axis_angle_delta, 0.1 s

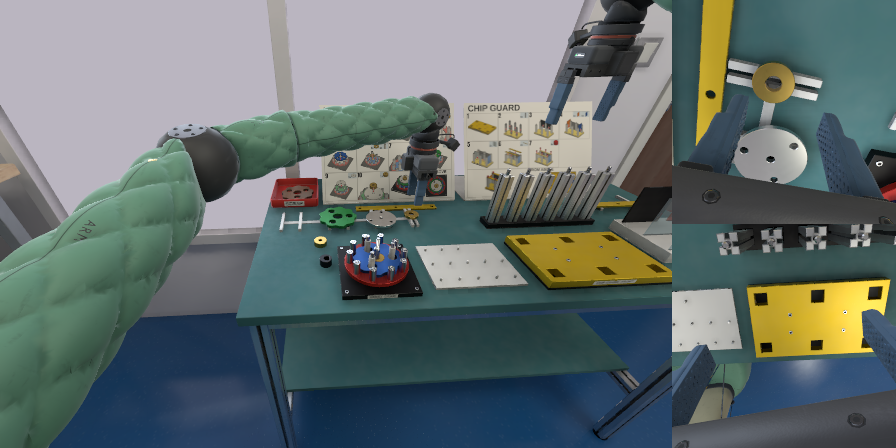R 614 -643 298, 0 0 -100, 0 -100 0, 110. L 751 -388 79, -1 1 -100, -99 17 1, 52. Base. Camera 148 -29 424, 82 -19 -54, -23 -97 0

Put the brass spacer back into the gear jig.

right position: 0.0 0.1 0.1
left position: 0.9 -0.7 -3.4; rotation: -0.28 -0.96 0.05 0.7
base: 0.0 0.0 0.0
